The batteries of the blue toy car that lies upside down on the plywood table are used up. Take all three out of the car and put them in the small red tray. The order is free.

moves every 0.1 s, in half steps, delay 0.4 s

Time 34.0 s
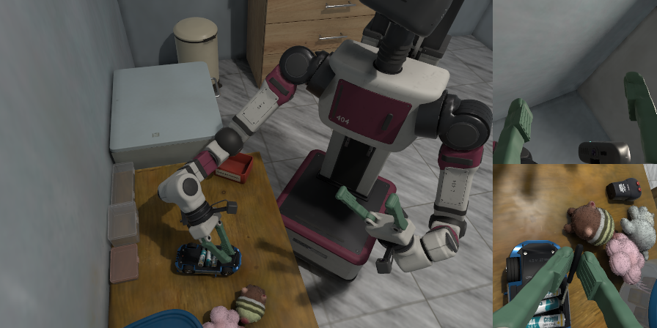C549 R495702342552570451464466413007e492676421 L560629342435427520552438442100e642695365

R482496517488532458500
R484502514490528463500
R490506513492522471500
R493510512496516479500
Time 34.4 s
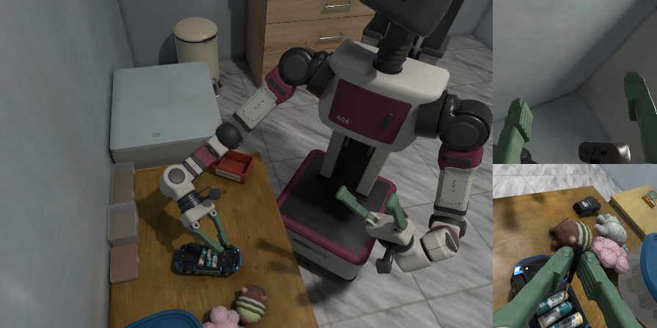C549 R491698346560540431435474428007e493681432 L560629342435427520552438442100e642695365

R496506507497510489500
hold
hold
hold
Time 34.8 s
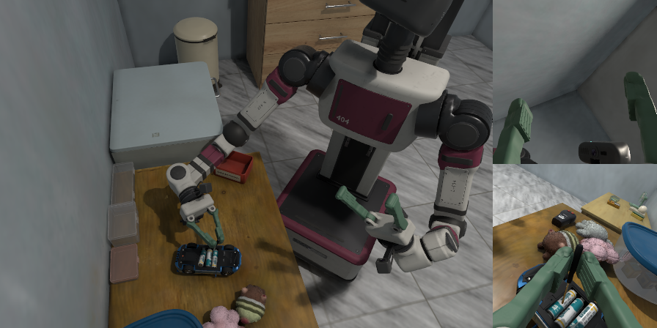C549 R488698349553519417417490445007e498687440 L560629342435427520552438442100e642694365

R497504501498498499500
R492506502497496498500
R493510503
R497512501
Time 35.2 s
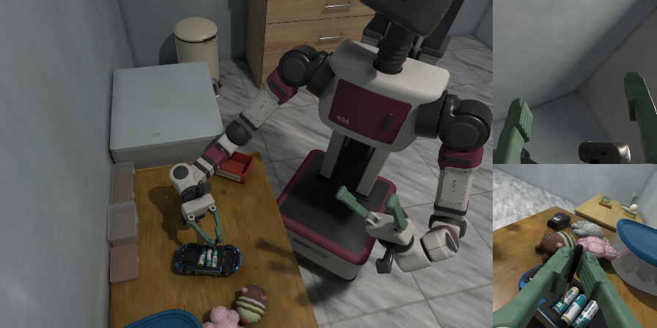C549 R488699350550515415414494449007e500688442 L560629342435427520552438442100e642695365

R499514502
R497514501
R497514501
R499510502
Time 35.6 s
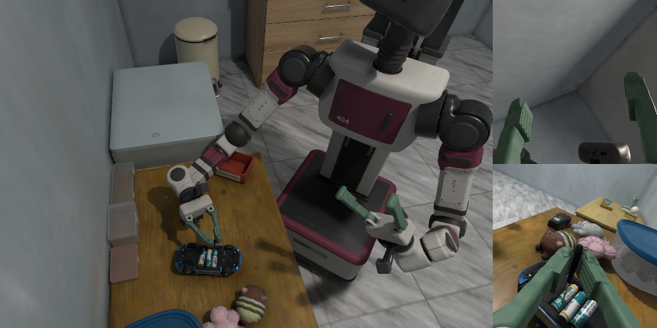C549 R486700351551513415415494448007e499687440 L560629342435427520552438442100e642695365

R499510502
R499508502502498504500
R506512501505488515500
R512512503507480527500
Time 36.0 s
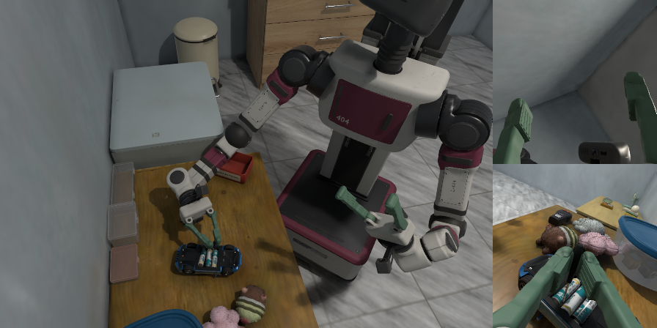C549 R486703351551513415415494448007e499687439 L560629342435427520552438442100e642695365

R513514501508476533497
R513514501510476534500
R512514503509476536500
R513514506509476536500
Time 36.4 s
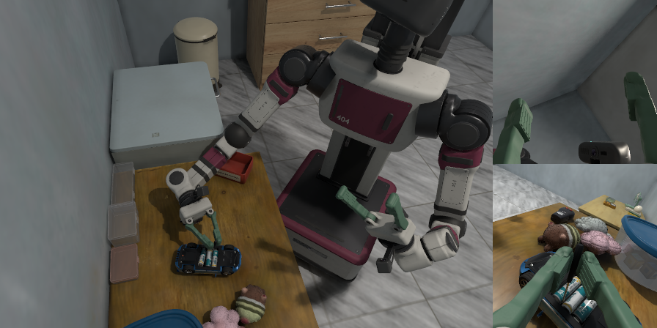C549 R487704351554516417418490444007e498687438 L560629342435427520552438442100e642694365

R515512502509482536500
R518510502506488536500
R521512501504494535500
R521512501504496535500
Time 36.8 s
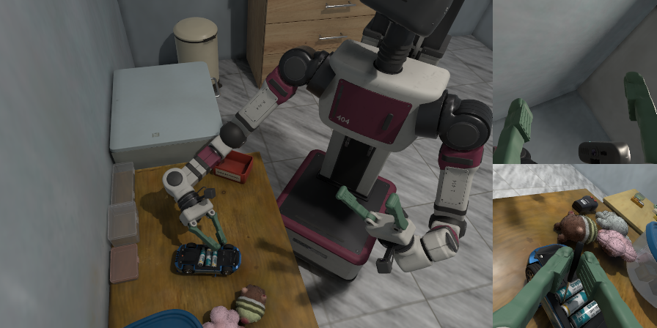C549 R490706351561535429433475430007e495683435 L560629342435427520552438442100e642695365

R516512500504492535500
R512514503508490533500
R508514502512488533500
R505514503516486535500
